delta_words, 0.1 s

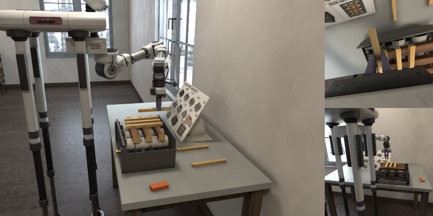R -12 447 1322, 0 100 0, 25 0 -97, 15. Base. Camera 1424, 1 32 95, 100 -2 0

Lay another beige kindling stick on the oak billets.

R left 14 up 2 near 57 tipaway 0 close 8 B500500500
